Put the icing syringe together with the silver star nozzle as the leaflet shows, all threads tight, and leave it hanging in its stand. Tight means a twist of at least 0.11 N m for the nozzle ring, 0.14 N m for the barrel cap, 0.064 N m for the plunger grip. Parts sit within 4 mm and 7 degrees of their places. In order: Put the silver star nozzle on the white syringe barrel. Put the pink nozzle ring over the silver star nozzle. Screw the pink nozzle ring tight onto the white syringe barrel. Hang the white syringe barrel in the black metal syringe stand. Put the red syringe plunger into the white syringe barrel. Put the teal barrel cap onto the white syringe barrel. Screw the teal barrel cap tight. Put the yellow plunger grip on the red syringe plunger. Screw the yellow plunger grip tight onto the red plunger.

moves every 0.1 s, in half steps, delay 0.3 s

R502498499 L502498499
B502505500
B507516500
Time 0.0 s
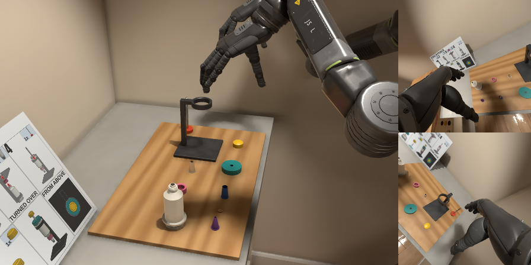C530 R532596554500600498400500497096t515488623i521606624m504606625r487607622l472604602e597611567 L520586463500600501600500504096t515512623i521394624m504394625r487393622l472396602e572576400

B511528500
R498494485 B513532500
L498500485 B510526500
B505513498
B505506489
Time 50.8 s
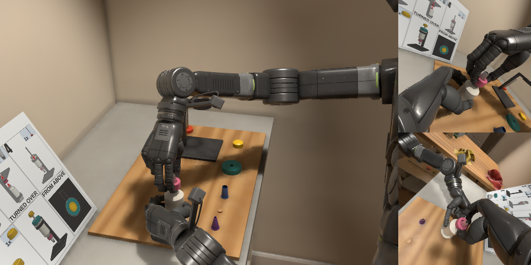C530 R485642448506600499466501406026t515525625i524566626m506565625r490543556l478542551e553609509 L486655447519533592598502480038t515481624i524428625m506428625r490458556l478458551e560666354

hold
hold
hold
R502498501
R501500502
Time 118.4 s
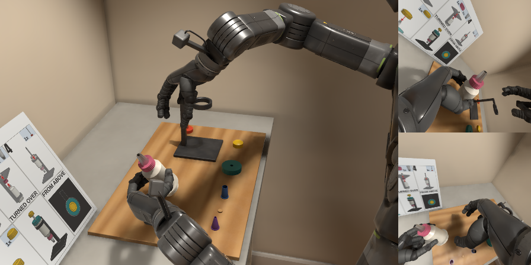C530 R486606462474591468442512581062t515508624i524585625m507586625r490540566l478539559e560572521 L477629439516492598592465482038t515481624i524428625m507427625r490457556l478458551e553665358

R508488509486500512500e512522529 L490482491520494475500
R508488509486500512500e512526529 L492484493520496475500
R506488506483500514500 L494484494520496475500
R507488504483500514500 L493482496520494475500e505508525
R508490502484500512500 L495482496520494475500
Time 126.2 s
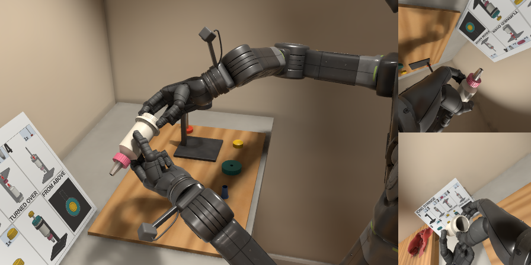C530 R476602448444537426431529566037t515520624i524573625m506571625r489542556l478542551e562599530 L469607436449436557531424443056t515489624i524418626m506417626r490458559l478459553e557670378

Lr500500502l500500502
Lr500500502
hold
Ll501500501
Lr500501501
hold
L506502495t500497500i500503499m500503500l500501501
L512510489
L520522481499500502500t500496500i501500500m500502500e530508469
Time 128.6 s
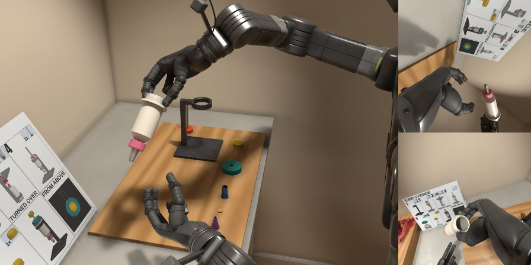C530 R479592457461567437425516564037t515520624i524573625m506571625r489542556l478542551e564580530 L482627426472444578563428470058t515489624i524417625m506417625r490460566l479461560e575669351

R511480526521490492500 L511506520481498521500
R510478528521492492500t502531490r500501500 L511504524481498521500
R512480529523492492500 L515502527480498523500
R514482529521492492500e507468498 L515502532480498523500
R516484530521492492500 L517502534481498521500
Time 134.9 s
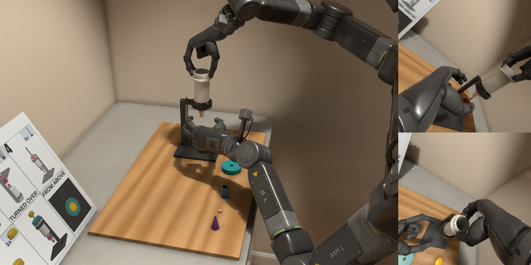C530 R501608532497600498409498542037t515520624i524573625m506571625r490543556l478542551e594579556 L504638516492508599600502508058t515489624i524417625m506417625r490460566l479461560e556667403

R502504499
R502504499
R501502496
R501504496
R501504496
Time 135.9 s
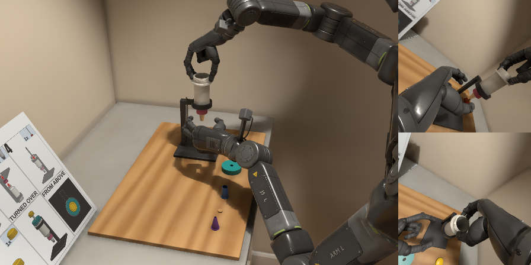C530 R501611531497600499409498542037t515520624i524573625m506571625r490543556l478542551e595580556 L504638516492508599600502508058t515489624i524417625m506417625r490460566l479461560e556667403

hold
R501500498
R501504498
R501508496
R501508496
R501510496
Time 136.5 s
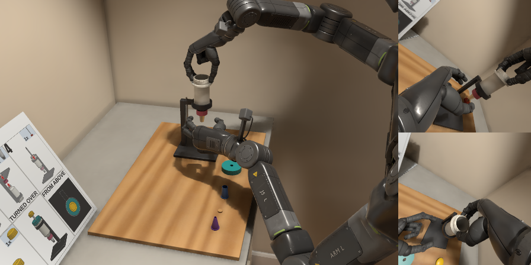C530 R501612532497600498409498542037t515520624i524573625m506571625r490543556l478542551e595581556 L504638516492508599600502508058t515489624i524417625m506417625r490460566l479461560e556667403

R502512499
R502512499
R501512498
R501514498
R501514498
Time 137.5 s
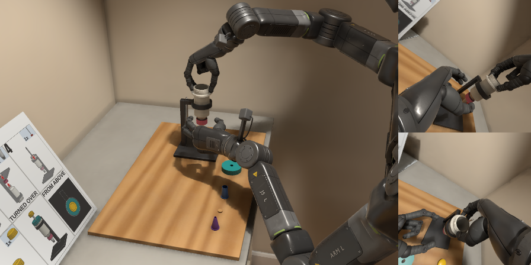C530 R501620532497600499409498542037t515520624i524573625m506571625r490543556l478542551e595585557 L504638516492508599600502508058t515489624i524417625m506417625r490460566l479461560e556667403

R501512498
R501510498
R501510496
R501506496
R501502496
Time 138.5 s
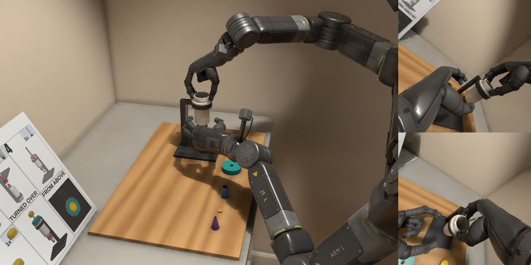C530 R501626532497600498409498542038t515520624i524573625m506571625r490543556l478542551e596586558 L504638516492508599600502508058t515489624i524417625m506417625r490460566l479461560e556667403

Rt501500500i500499500m500499500
Rt500499500i500501500m500501500
Rt500499500i500502500m500502500
Rt500499500i500502500m500502500
Rt500498500i500503500m500502500
Rt500492500i500508500m500508500r500498503l501498502
Rt500492500i500508500m500509500r500497504l500499502
Ri500505500r500498506l500499504
Rt500498500l500499503
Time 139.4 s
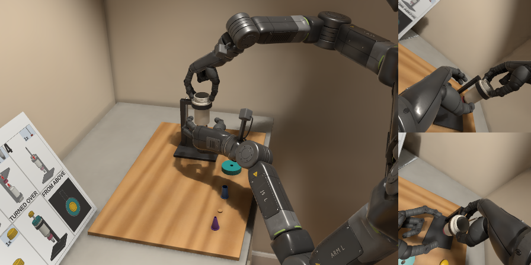C530 R501625531497600498409498542044t515517624i524577626m506575625r490543556l478542551e596586558 L504638516492508599600502508058t515489624i524417625m506417625r490460566l479461560e556667403

Rl501498504
Rr500500502l501498503
Rr500500502l501499504
Rr500500502l500500502
Rr500500502
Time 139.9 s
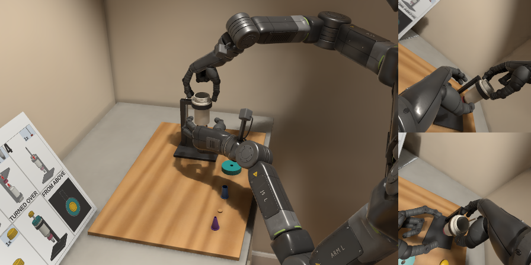C530 R501625531497600498409498542058t515510624i524583626m506583625r490540563l478539556e596586558 L504638516492508599600502508058t515489624i524417625m506417625r490460566l479461560e556667403

Rl500500501
hold
R501494498
R501486498
R500476500
R498466501
R496460505
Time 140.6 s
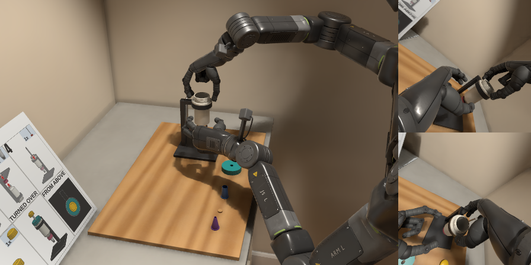C530 R501625532497600498409498542058t515510624i524583626m506583625r490540566l478539560e596586558 L504638516492508599600502508058t515489624i524417625m506417625r490460566l479461560e556667403

R495458511500502500500
R494464521
R490466526500502500500
R487472529500502500500
R484478533502504501500
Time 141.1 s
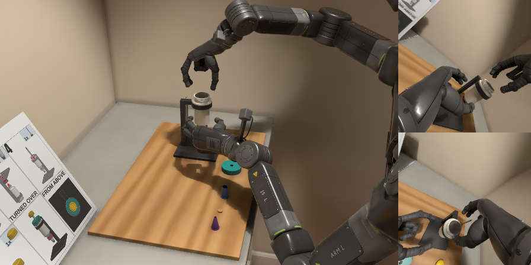C530 R500616535498600498410499543058t515510624i524583626m506583625r490540566l478539560e595583557 L504638516492508599600502508058t515489624i524417625m506417625r490460566l479461560e556667403

R485486535502504501500
R485492537500504500500
R486498538500504500500e495494496
R484502539
R486504538502504501500
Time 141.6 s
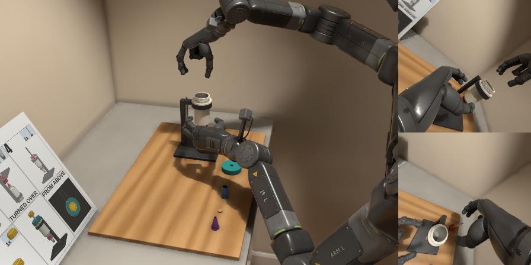C530 R496612544498600498411499546058t515510624i524583626m506583625r490540566l478539560e593582556 L504638516492508599600502508058t515489624i524417625m506417625r490460566l479461560e556667403

R487512536501504498500
R488516534
R487520529500502500500
R489526524
R490532518502502501500
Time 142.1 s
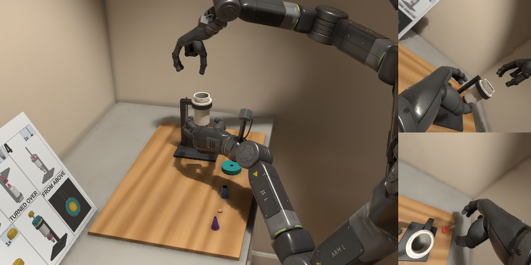C530 R492614554499600498412500548058t515510624i524583626m506583625r490540566l478539560e591582555 L504638516492508599600502508058t515489624i524417625m506417625r490460566l479461560e557666403

R493536515502502501500
R495540509
R498540506500502500500
R499534502
R501524498
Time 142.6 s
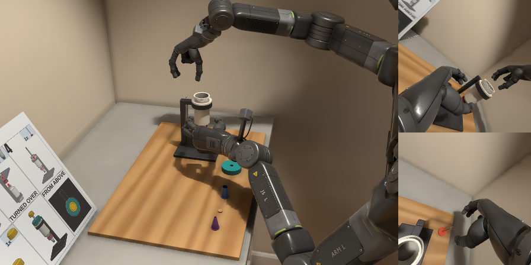C530 R490623560499600499413499549058t515510624i524583626m506583625r490540566l478539560e590586555 L504638516492508599600502508058t515489624i524417625m506417625r490460566l479461560e557666403

R501516496
R501508496
R501502498
hold
hold
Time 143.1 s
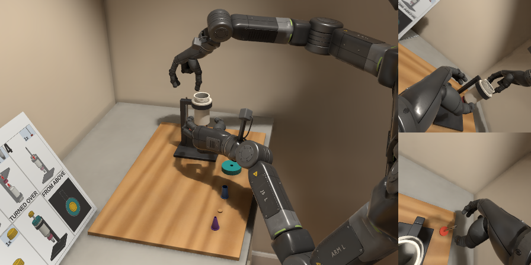C530 R489630560499600499413500550058t515510624i524583626m506583625r490540566l478539560e590590555 L504638516492508599600502508058t515489624i524417625m506417625r490460566l479461560e557666403

hold
Ri499501500m500499500
Rt500495501i498507501m499488496
Rt500487501i495515501m499470480
Rt500481499i494518499m500465462
Rt501483498i494514497m501474459
hold
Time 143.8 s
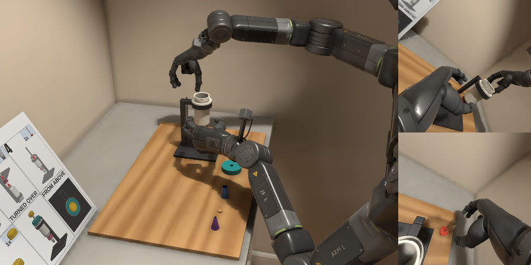C530 R489630560499600499413500550061t515504625i522592627m505569619r490540566l478539560e590590555 L504638516492508599600502508058t515489624i524417625m506417625r490460566l479461560e557666403

hold
Rm500499494
Rm500500495
Rt499510501i499495501
R502498499t499516501i499489501
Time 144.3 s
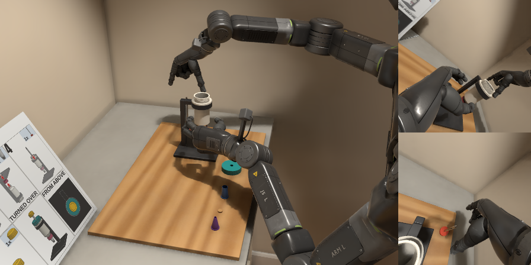C530 R489630560499600499413500550071t516488623i516605624m506543578r490540566l478539560e590590555 L504638516492508599600502508058t515489624i524417625m506417625r490460566l479461560e557666403

R502502499t500515501i500488501
R502506499t500512500i500487500
R500508500t500513500i500487500
R500508500t500514500i500487500
R501508498t500513500i500487500
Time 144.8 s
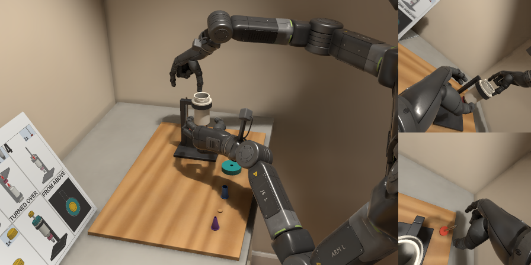C530 R490631560499600499413500550048t515504624i515592625m506543574r490540566l478539560e590590555 L504638516492508599600502508058t515489624i524417625m506417625r490460566l479461560e557666403

R502510499t500510500i500488500
R502510499t500508500i500488500
R502508499t500508500i500489500
R501506498t500508500i500495500e504498501
R501506498t500503500i500495500
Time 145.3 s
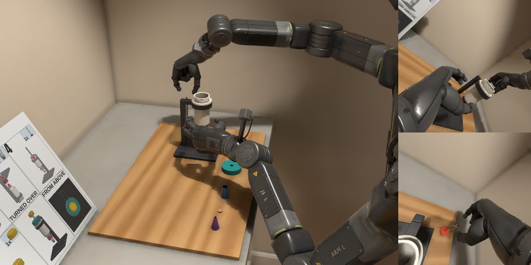C530 R490634561499600499413500550020t515522624i515572625m506543574r490540566l478539560e591592555 L504638516492508599600502508058t515489624i524417625m506417625r490460566l479461560e557666403

R501506498i500499500
R502508499t501506498i501491498m500500499l501500499
R502510499t500502500i500499500m500501500l501500500
R501508498t501506499i501494499
R501508498t501511497i502489497m500500497r500500497l500501498
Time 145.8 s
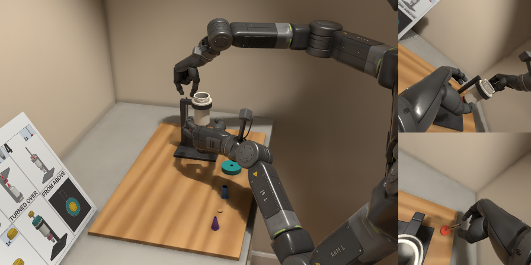C530 R490637561499600499413500550010t515529624i515563625m506543574r490540566l478539560e591592555 L504638516492508599600502508058t515489624i524417625m506417625r490460566l479461560e557666403

R501508498t499499500i499502500m500500501r500500501l500501500
R501508498t499495501r500500501l500500501
R502508499t499492502i498510502m500500502
R502508499i499504501
R501508498t500499501
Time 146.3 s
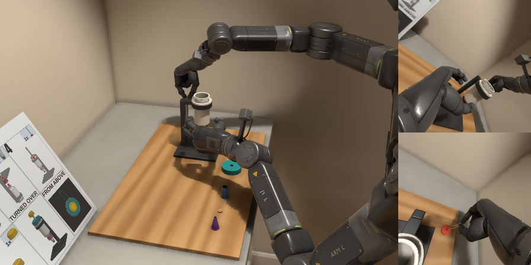C530 R490640561499600499413500550004t515533623i516560624m506544574r490540566l479539559e591593555 L504638516492508599600502508058t515489624i524417625m506417625r490460566l479461560e557666403

R501506498
R501502498
hold
R501498496
hold
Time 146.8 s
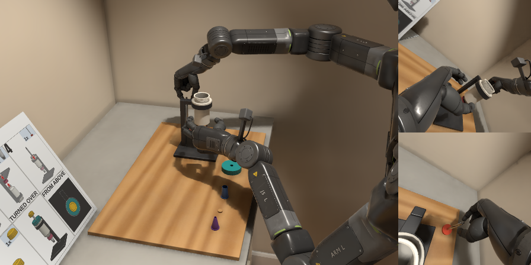C530 R490642562499600499413500550009t515530625i515564625m506544574r490540566l479539560e591594555 L504638516492508599600502508058t515489624i524417625m506417625r490460566l479461560e557666403

hold
R501496498
hold
R499498496
hold
hold
R501498496
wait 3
Rt500507499i500495500
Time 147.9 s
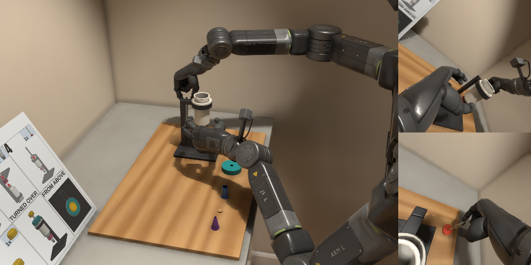C530 R489643561499600499413500550009t515530625i515564625m506544574r490540566l479539560e591595555 L504638516492508599600502508058t515489624i524417625m506417625r490460566l479461560e557666403

hold
Ri501495500
Rt500504500i501494500
Rt500503500i501495500
Rt500503500i500494500
Rt500503499i500496499l500500499
Rt501510497i502490496m500500498r500500498l500500498
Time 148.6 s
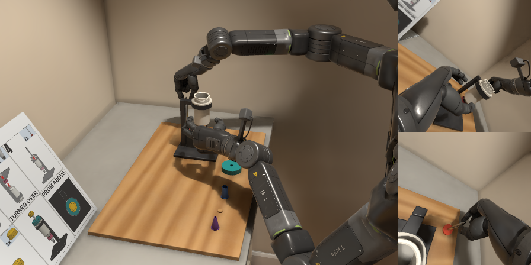C530 R489643561499600499413500550000t515536624i516557626m506544574r490540566l479539560e591595555 L504638516492508599600502508058t515489624i524417625m506417625r490460566l479461560e557666403

Rt502516494i503484493m500500497r500500497l501500497
Rt502517493i503484492m500500497
Rt502518493i503483493m500500497r500500497l501501497
Rm500500497r500500497
Rt501511496i501488496m500500497l501500498
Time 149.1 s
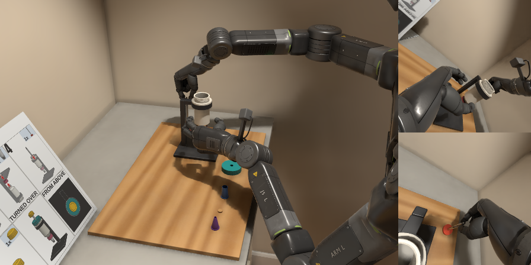C530 R489643561499600499413500550000t515538624i516555626m506544572r490540564l479539558e591595555 L504638516492508599600502508058t515489624i524417625m506417625r490460566l479461560e557666403

Rt501507498i499492497m500500497r500500497l500500498
Rt502507498m500500497l500500498
R501496498m500500497r500501497l500500498
R501492498m500500497l500501498
R501490496
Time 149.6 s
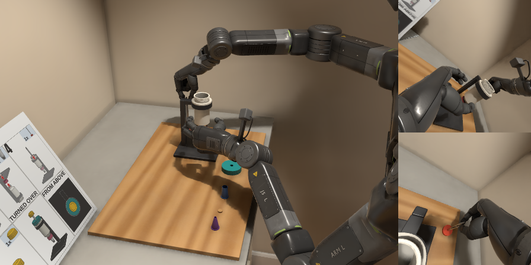C530 R489643561499600499413500550000t514538624i516555626m506544567r490540560l479540554e591595555 L504638516492508599600502508058t515489624i524417625m506417625r490460566l479461560e557666403

R503488497
R503488497m500501499r500501499l500501499
R502488499
R501490498
R501490498t503510497i502491497r500501499
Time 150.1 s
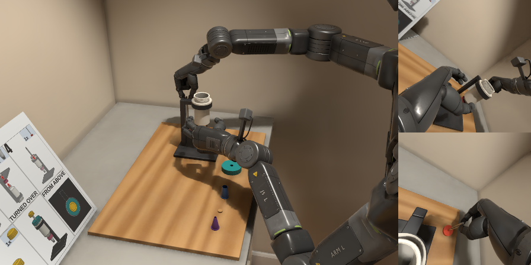C530 R489642561499600499413500550000t514537624i516555625m507544564r490541558l478541552e591594555 L504638516492508599600502508058t515489624i524417625m506417625r490460566l479461560e557666403

Rt503512496i502489496
Rt503514495i502487495m500500499
Rt503515495i502486495r499501499
Rt503516494i503484494
Rt503517494i503483493
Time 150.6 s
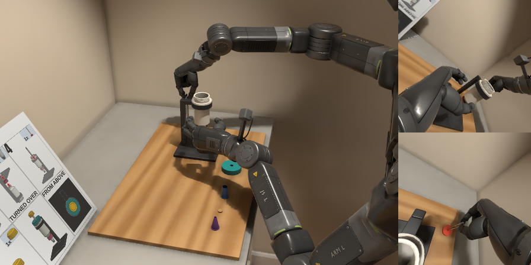C530 R489640561499600499413500550000t515538624i517555626m507545564r490542556l478541551e591594555 L504638516492508599600502508058t515489624i524417625m506417625r490460566l479461560e557666403

R501492498
R501484496
R501472496
R501464496
R501458498
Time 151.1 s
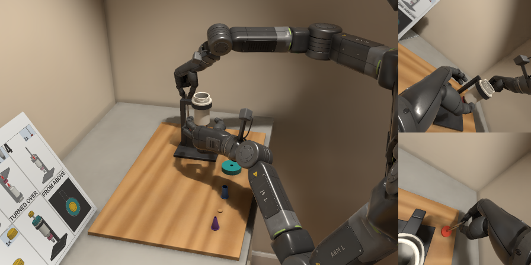C530 R489640561499600499413500550000t515538624i516555625m507545563r490543556l478542551e591593555 L504638516492508599600502508058t515489624i524417625m506417625r490460566l479461560e557666403

R501454496
R501452496e499476498
R499452496
R499452496
R502452494
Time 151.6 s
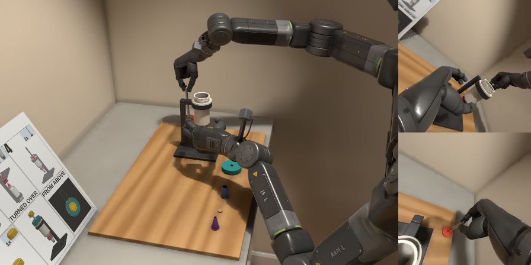C530 R489630561499600499413500550000t515538624i516555625m507545563r490543556l478542551e590589555 L504638516492508599600502508058t515489624i524417625m506417625r490460566l479461560e556667403

R501450496
R503452497
R501454496
R501452496
R502452494500498500500
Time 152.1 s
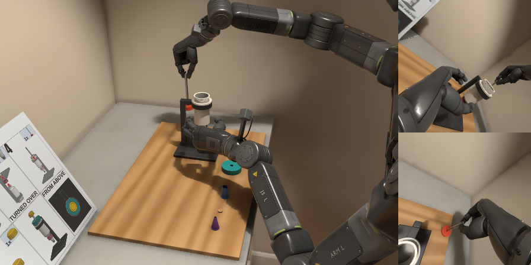C530 R489619561499600499413500550000t515538624i516555625m507545563r490543556l478542551e589584554 L504638516492508599600502508058t515489624i524417625m506417625r490460566l479461560e556667403

R504452495
R504452495
R502450492e495472490
R500450492
R502450492502498501500
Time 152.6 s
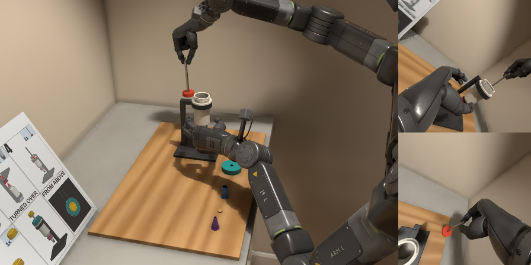C530 R490607560499600499413500549000t515538624i516555625m507545563r490543556l478542551e588579552 L504638516492508599600502508058t515489624i524417625m506417625r490460566l479461560e556667403

R504454493
R505452491500498500500
R505454489500498500500
R507456485500496500500
R511464478500494500500
